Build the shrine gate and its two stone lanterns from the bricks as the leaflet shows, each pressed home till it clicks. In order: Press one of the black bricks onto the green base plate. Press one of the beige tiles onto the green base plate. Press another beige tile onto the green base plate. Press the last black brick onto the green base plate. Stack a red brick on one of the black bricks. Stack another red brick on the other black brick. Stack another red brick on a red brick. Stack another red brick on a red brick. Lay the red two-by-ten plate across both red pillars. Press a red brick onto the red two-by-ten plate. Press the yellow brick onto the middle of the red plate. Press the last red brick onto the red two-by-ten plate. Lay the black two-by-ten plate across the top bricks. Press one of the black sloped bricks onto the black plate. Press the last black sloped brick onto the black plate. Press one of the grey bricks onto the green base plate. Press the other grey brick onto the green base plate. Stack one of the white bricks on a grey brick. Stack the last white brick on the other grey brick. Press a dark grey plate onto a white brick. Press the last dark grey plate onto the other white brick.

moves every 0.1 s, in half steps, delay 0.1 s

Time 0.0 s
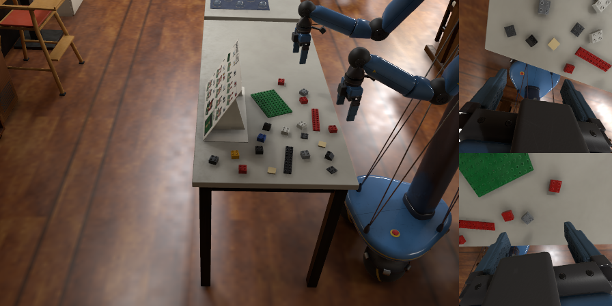C543 R588757695500600500482500598094e665709677 L616748580500600500482500598094e692713567

hold
B500502500
B501506499
B501512498
B501518497
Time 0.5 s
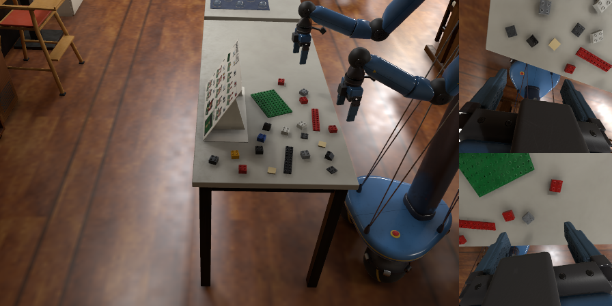C543 R588757694500600500483500598094e665709676 L616748579500600500483500598094e692713566

B502524497
B503530496
B503536495
B504541495
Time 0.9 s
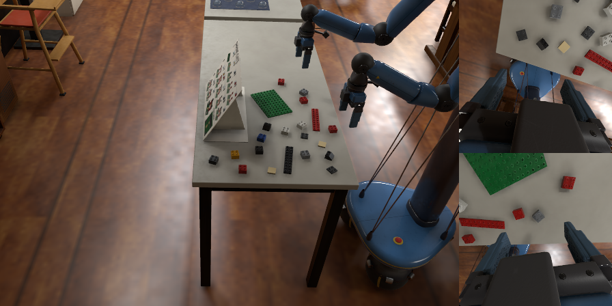C543 R590757684500600500484500599094e666709666 L617748568500600500484500599094e692713556

B504545494
B504549493
B505553492
B506558492
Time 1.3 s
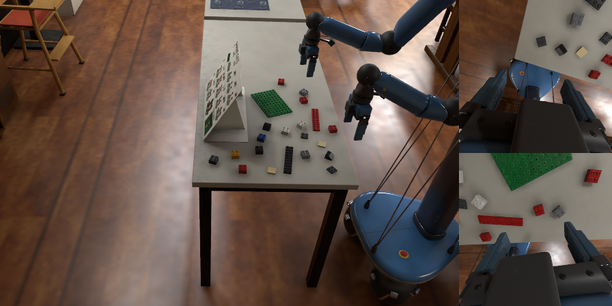C543 R593757663500600500486500599094e670709642 L618748547500600500486500599094e693713531

B506561492
B506563491
L500500497 B506565491
B506568491
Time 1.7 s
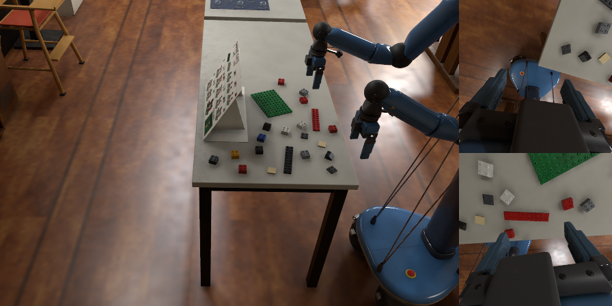C543 R597757638500600500489500599094e673709615 L618748522500600500489500599094e692713504

B506569491
B506569490
B506569490
B507569490
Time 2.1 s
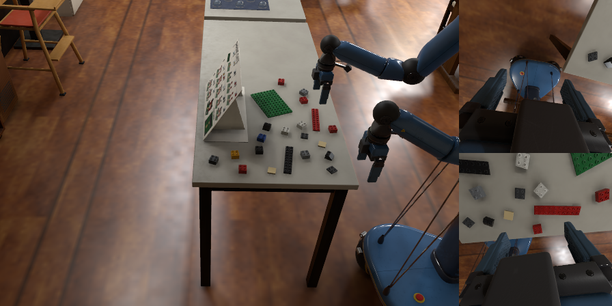C543 R600757611500600500492500600094e675709586 L618748494500600500492500600094e692713474

B507568491
B506566491
B506564491
B506562491
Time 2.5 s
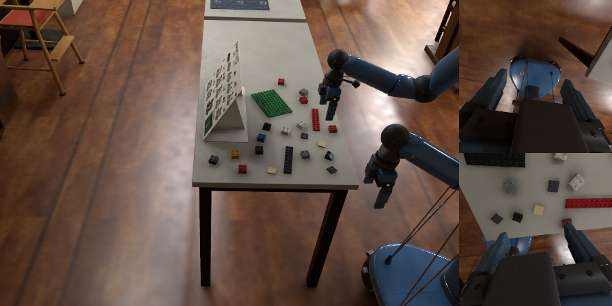C543 R602757585500600500495500600094e676709558 L616748467500600500495500600094e690713446

B505559492
B504556493
B505552493
B505547493
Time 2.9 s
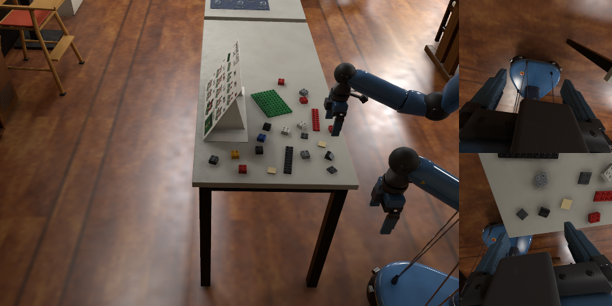C543 R603757565500600500497500600094e677709539 L615748447500600500497500600094e688713427

B504543494
B503538495
B503533495
B502527496
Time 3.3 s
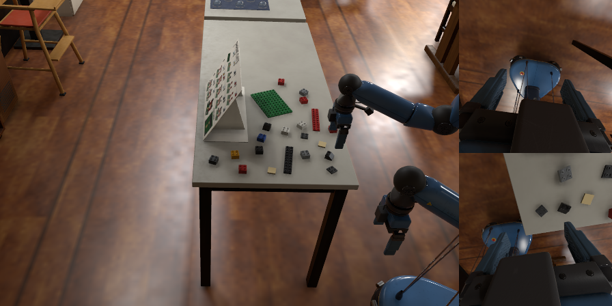C543 R604757549500600500499500600094e677709521 L614748431500600500499500600094e686713408

B502521497
B501515498
B501510499
hold
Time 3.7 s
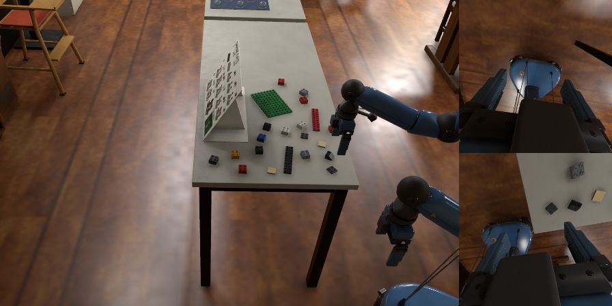C543 R604756541500600500499500600094e677709511 L613748423500600500499500600094e685713399

hold
B501499500
B503500500
B505500500
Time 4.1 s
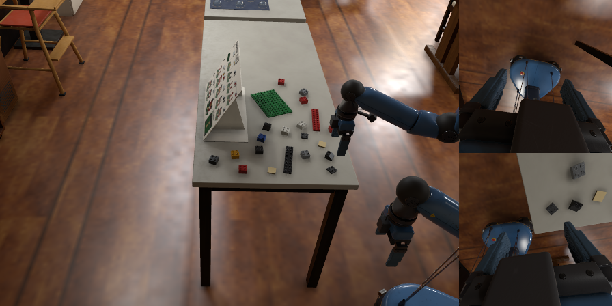C543 R604757541500600500499500600094e676709511 L613748423500600500499500600094e684713398

B505500500
B506500500
B508500500
B509500500
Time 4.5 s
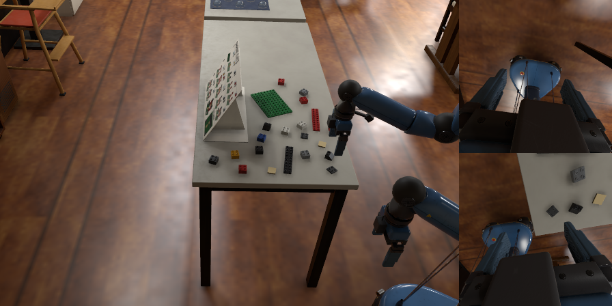C543 R600757541500600500499500600094e674709510 L609748423500600500499500600094e681713398

B510500500
B511500500
B512500500
B513500500
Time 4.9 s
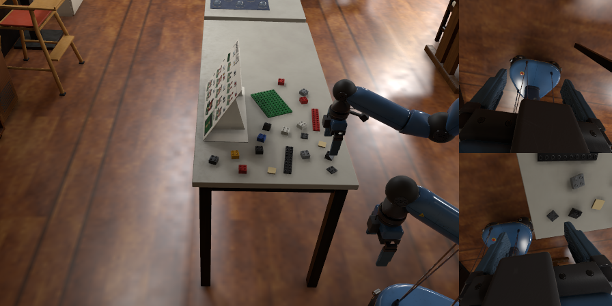C543 R596757541500600500499500600094e669709510 L605748423500600500499500600094e677713398

B514500500
B515500500
B516500500
B518500500
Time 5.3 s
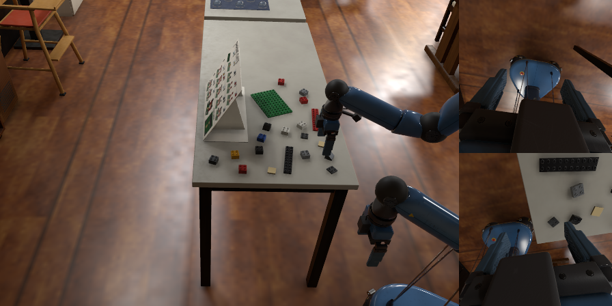C543 R590757541500600500499500600094e664709510 L599748423500600500499500600094e672713398

B519500500
B520500500
B520500500
B521500500
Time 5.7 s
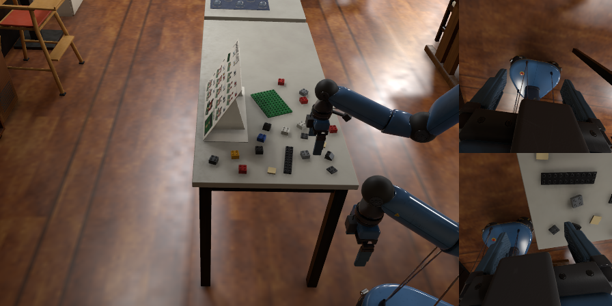C543 R581757541500600500499500600094e655709510 L590748423500600500499500600094e663713398

B523500499
B524500499
B524500500
B525500500
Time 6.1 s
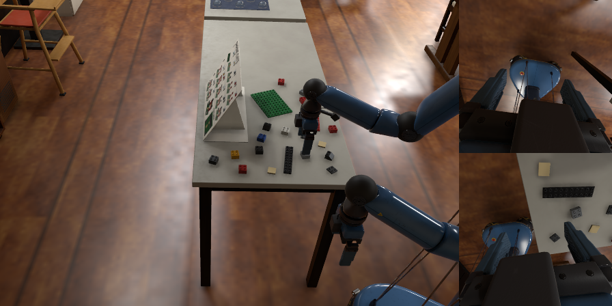C543 R571757541500600500500500600094e645709510 L580748423500600500500500600094e653713398

B526500500
B527500500
B528500500
B528500500
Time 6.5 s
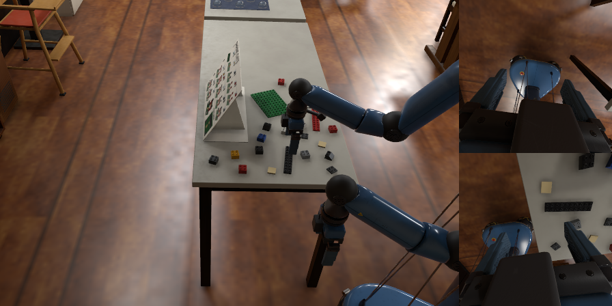C543 R559757541500600500500500600094e634709510 L568748423500600500500500600094e641713398

B529500500
B530500500
B531500500
B531500500
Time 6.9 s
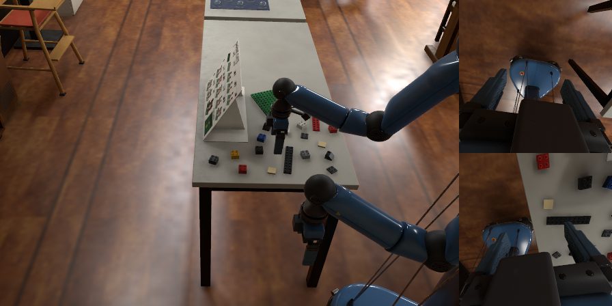C543 R544757541500600500500500600094e617709510 L553748423500600500500500600094e625713397

B532500500
B533500500
B533500500
B533500500
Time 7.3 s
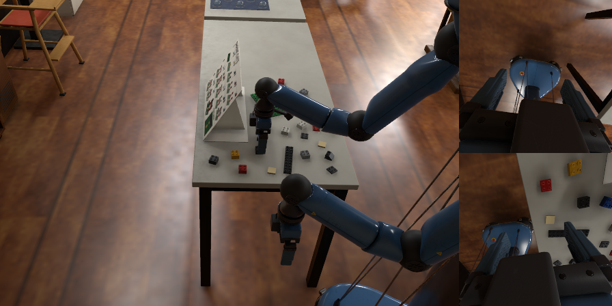C543 R531757541500600500500500600094e606709510 L540748423500600500500500600094e614713397

B534500500
B535500500
B535500500
B536500500
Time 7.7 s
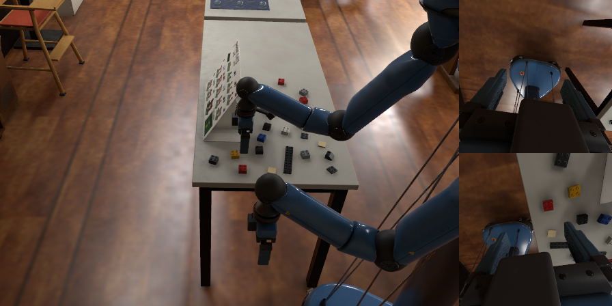C543 R516757541500600500500500600094e591709510 L525748423500600500500500600094e599713397

B536500500
B536500499
B537500499
B537500500
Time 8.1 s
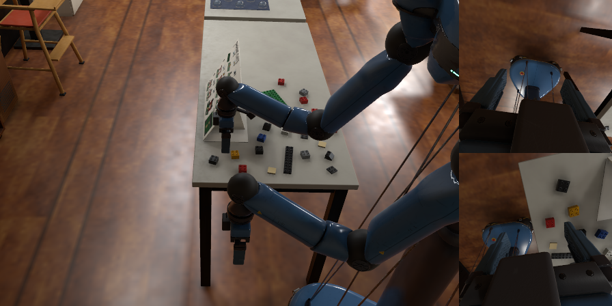C543 R498757541500600500500500600094e571709510 L506748423500600500500500600094e578713397

B537500500
B537500500
B538500500
B538500500
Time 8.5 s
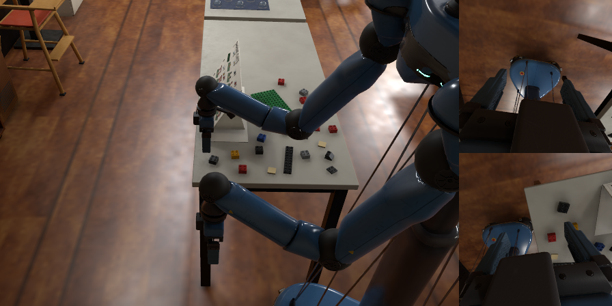C543 R483757541500600500500500600094e558709510 L492748423500600500500500600094e566713397

B538500500
B537500500
B537500500
B538500500
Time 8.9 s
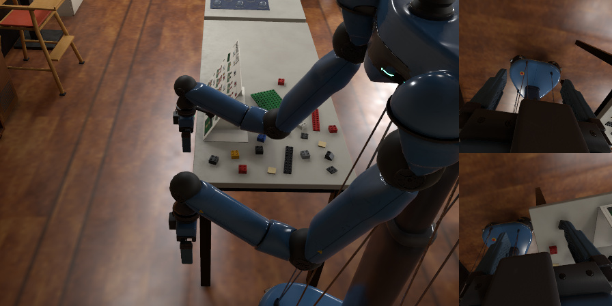C543 R466757541500600500500500600094e541709510 L474748423500600500500500600094e549713397

B538500500
B537500500
B537500500
B538500500
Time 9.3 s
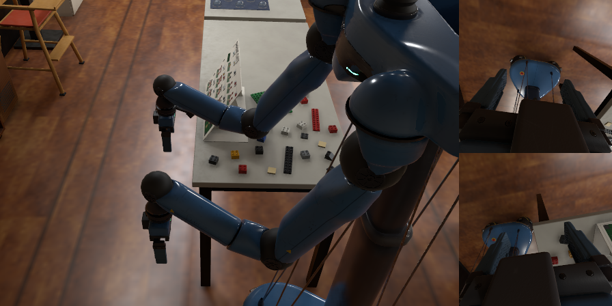C543 R449757541500600500500500600094e524709510 L458748423500600500500500600094e532713397

B538500500
B537500500
B536500500
B536500500
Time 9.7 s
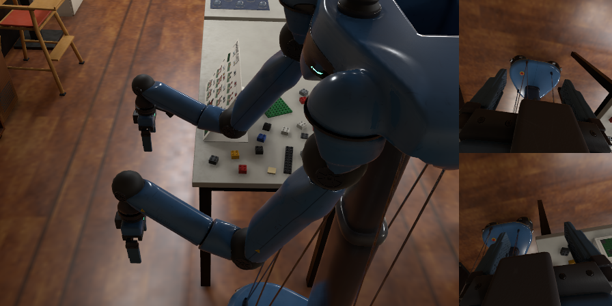C543 R432757541500600500500500600094e507709510 L441748423500600500500500600094e515713397

B536500500
B536500499
B535500499
B535500500
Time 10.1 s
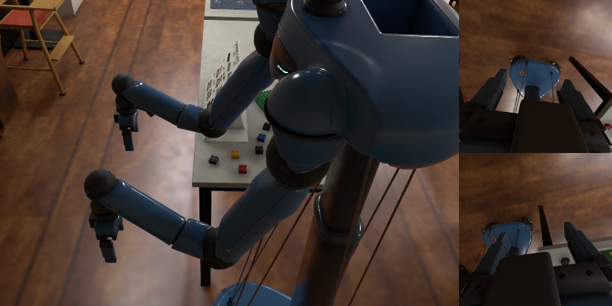C543 R416757541500600500500500600094e491709510 L425748423500600500500500600094e498713397

B534500500
B534500500
B533500500
B533500500
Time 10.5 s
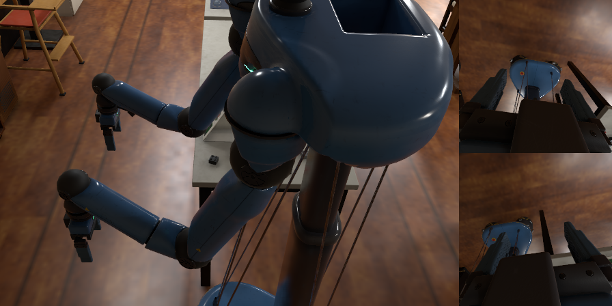C543 R401757541500600500500500600094e476709510 L409748423500600500500500600094e483713397

B532500500
B531500500
B530500500
B530500500
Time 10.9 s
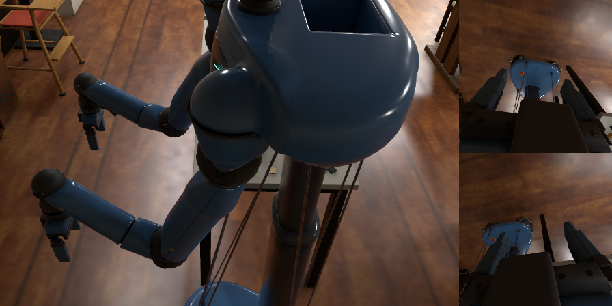C543 R386757541500600500500500600094e461709510 L395748423500600500500500600094e468713397

B530500500
B528500500
B527500500
B527500500
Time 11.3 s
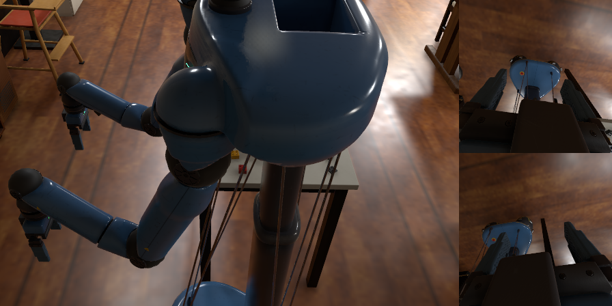C543 R373757541500600500500500600094e448709510 L382748423500600500500500600094e455713397

B527500500
B525500500
B524500500
B523500500
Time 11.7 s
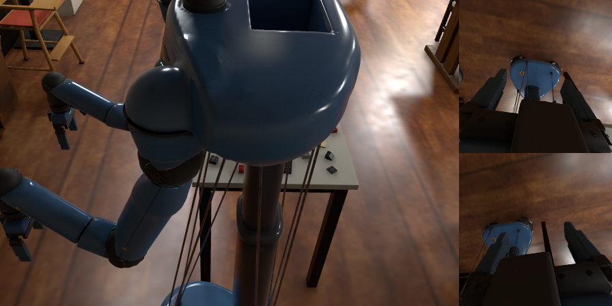C543 R362757541500600500500500600094e436709510 L370748423500600500500500600094e443713397

B523500500
B522500500
B521500500
B519500500
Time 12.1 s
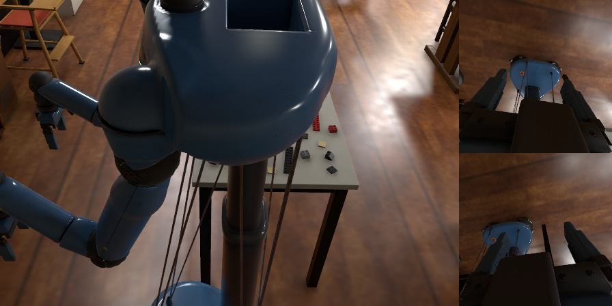C543 R352757541500600500500500600094e426709510 L360748423500600500500500600094e433713397

B518500500
B517500499
B517500499
B516500500
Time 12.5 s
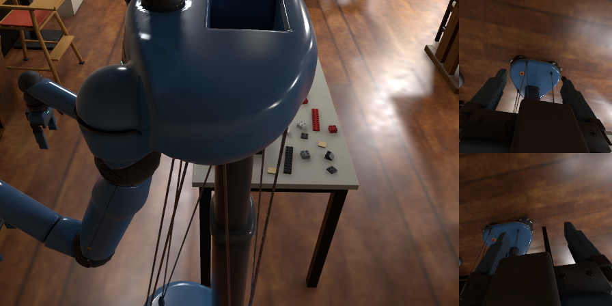C543 R344757541500600500500500600094e418709510 L352748423500600500500500600094e425713397

B514500501
B513500500
B512500500
B511500500
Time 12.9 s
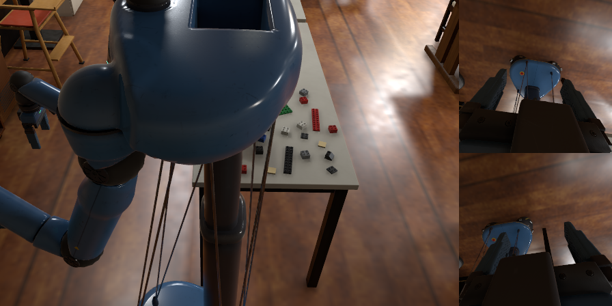C543 R337757541500600500500500600094e410709510 L345748423500600500500500600094e417713397

B510500500
B509500500
B507500500
B506500500
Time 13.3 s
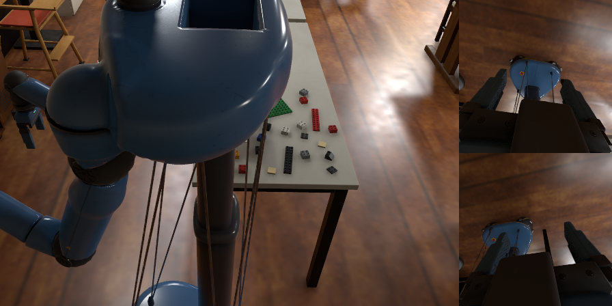C543 R333757541500600500500500600094e406709510 L341748423500600500500500600094e413713397

B505500500
B504500500
B503500500
hold
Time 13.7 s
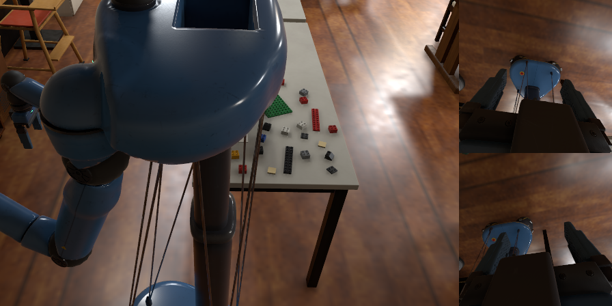C543 R331757541500600500500500600094e404709510 L339748423500600500500500600094e411713397

hold
hold
hold
R503500508500504500500
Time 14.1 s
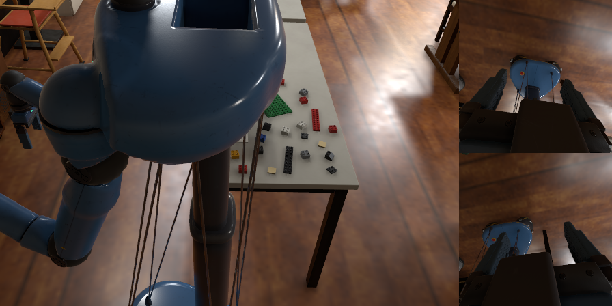C543 R331757541500600500500500600094e404709510 L339748423500600500500500600094e411713397

R506500524503514500500
R513500546507524498500
R523500568510536498500
R534500588513548498500
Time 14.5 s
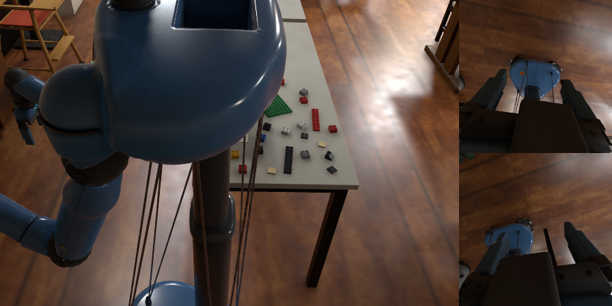C543 R333757548501600503514496599094e404709512 L339748423500600500500500600094e411713397

R545500606515558498500
R559500621520568499500
R575498632523576498500
R594496641524582500500
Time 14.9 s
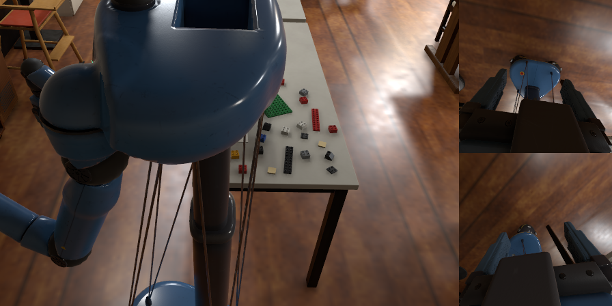C543 R345757573507599514558484580094e405708518 L339748423500600500500500600094e411713397

R612492643527588500500
R630488640530590499500
R645486635534590498500
R659484625537590498500
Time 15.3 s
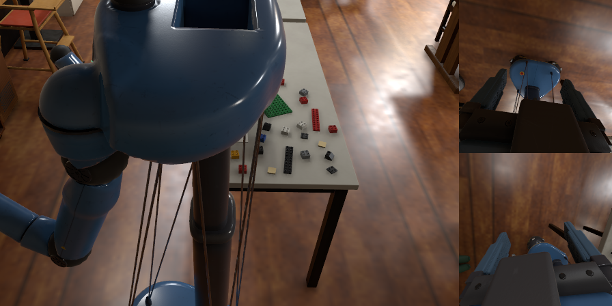C543 R371755605521594525594473521094e410706529 L339748423500600500500500600094e411713397

R666482611538588499500
R671480596538584499500
R671476581538580496500
R666476563536574495500
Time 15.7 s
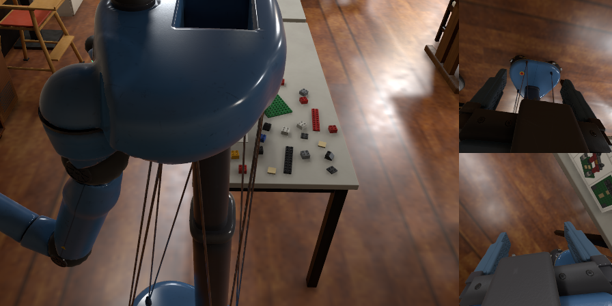C543 R412751631544585530580478444094e421703541 L339748423500600500500500600094e411713397

R656478546536564495500
R643478534534556495500
R625480524529548494500
R604482514524540494500
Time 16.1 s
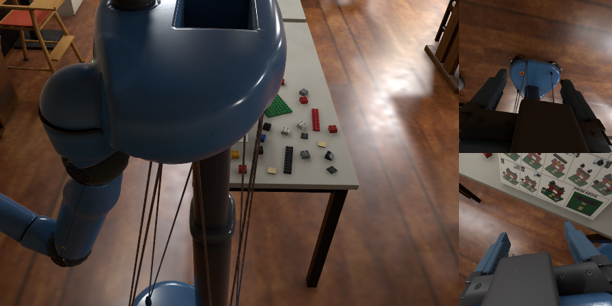C543 R441747639558577527550493414094e427702545 L339748423500600500500500600094e411713397

R580486506518530495500
R556488503514520496500
R530492502507510498500
R510498501503504500500
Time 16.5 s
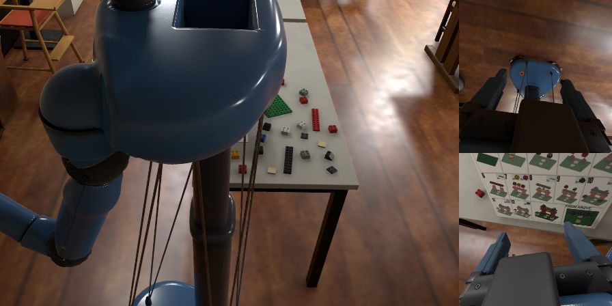C543 R457744640565572524531503405094e433701548 L339748423500600500500500600094e411713397

hold
hold
R515518498496498499500
R530540497492498501500
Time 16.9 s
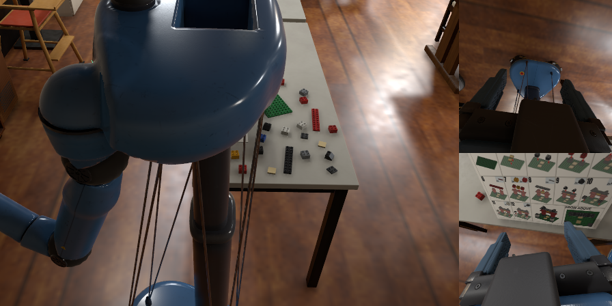C543 R459746640565572523531502405094e434701548 L339748423500600500500500600094e411713397

R534548498490498502500
R534546501489498501500
R535546499489498501500
R535544496490498502500
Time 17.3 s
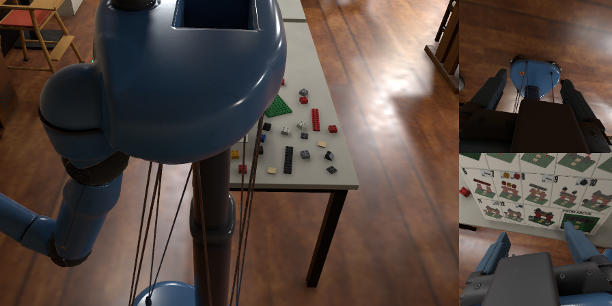C543 R467757640565574518532494406094e437699551 L339748423500600500500500600094e411713397

R535544496490500502500
R531542495490500502500
R520524496495498503500
hold
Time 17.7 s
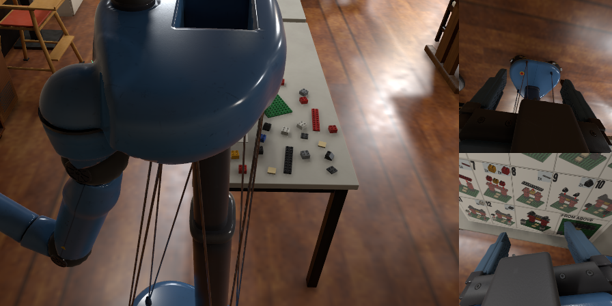C543 R473765639563576513533489406094e440695555 L339748423500600500500500600094e411713397

R500500500
hold
hold
hold
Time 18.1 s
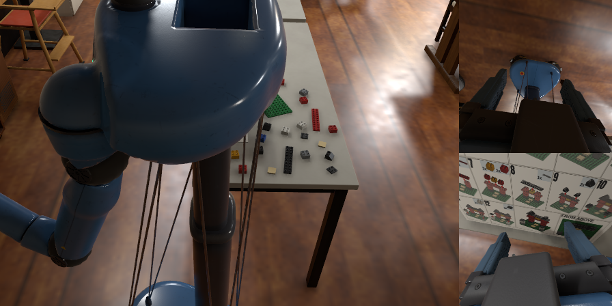C543 R473765639563576513533489406094e440695555 L339748423500600500500500600094e411713397

R494500500498498499500
R481504497496494502500
R463508494492486503500
R441512491486478504500
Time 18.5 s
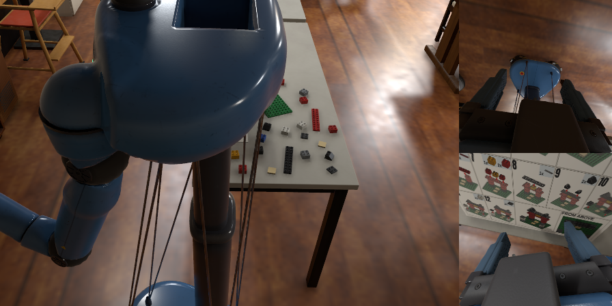C543 R469766639561578514539486409094e438696554 L339748423500600500500500600094e411713397

R422516485481470507500
R406520479476462509500
R393524473476456509500
R380524464472450510500
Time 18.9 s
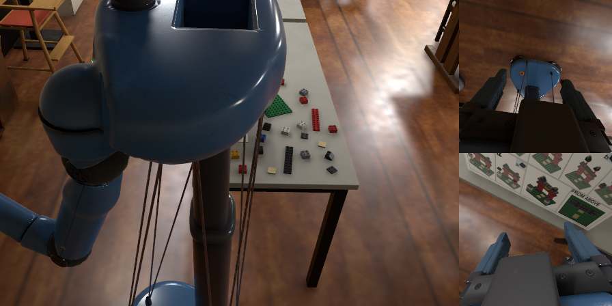C543 R452770635554583517560476423094e434699550 L339748423500600500500500600094e411713397

R371524453470442511500
R367524442470436511500
R365522430468430512500
R364518421468426512500
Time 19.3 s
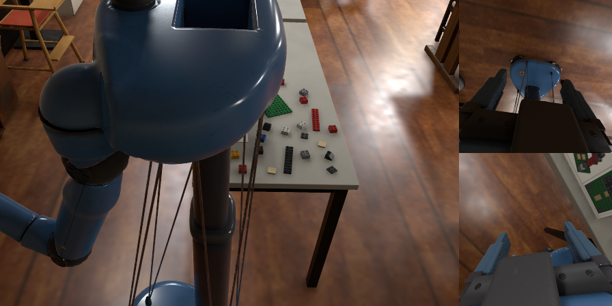C543 R422775624539590518588469465094e427705541 L339748423500600500500500600094e411713397

R368516411471424512500
R376514402471422512500
R388510397472422510500
R400506396477426511500
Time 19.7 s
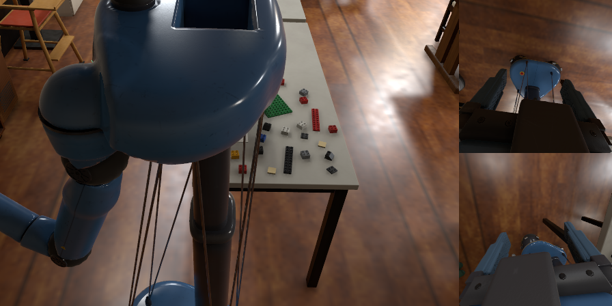C543 R394778603521597515593475528094e423710528 L339748423500600500500500600094e411713397

R411502395478428513500
R425498400479432511500
R440496408484438510500
R452496418486446509500
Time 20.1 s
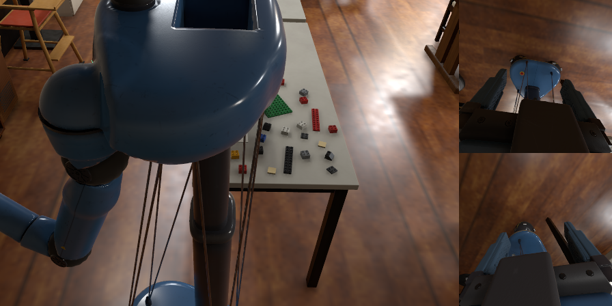C543 R375778580507599507565490575094e423714517 L339748423500600500500500600094e411713397

R464496432488456508500
R474496448490466505500
R482498463495478503500
R492498479497488503500
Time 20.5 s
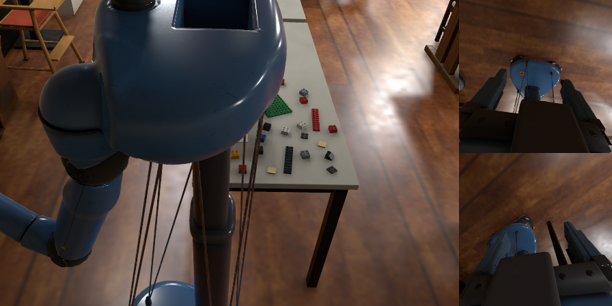C543 R368778566501600501539498592094e425716511 L339748423500600500500500600094e411713397

hold
hold
hold
R500500500 B498500500
B492500500
